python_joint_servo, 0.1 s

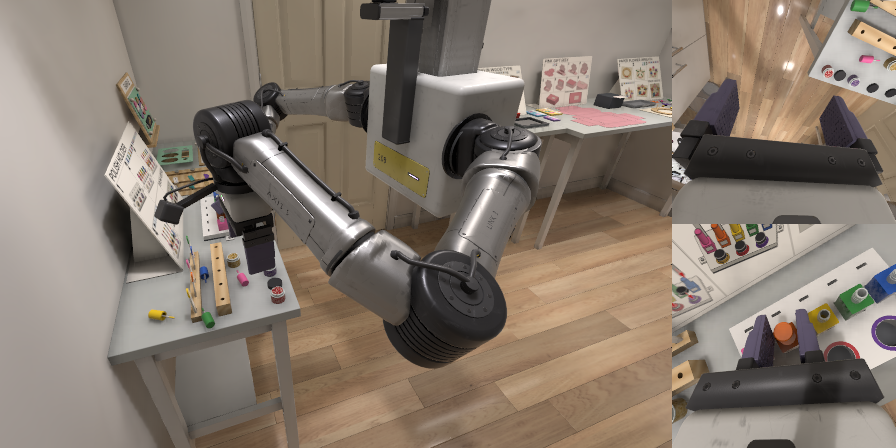R joints 76 69 -112 130 6 -84 -67, 452 -386 73, 71 -43 -55, -51 -86 1, 28. L joints 81 35 -60 106 89 -115 69, 494 164 285, 0 0 -100, 0 -100 0, 94. Torso joints 379. Base. Camera 589 615 601, -40 -74 -53, -88 47 0
right.servo_j([1.329, 1.212, -1.962, 2.276, 0.102, -1.473, -1.172])
right.gripper.move(0.028)
left.servo_j([1.407, 0.616, -1.054, 1.858, 1.557, -2.011, 1.205])
left.gripper.move(0.094)
torso.move(0.379)
base.move(0.000, 0.000, 0.000)

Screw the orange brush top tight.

right.servo_j([1.423, 1.249, -1.895, 2.216, 0.578, -1.308, -1.382])
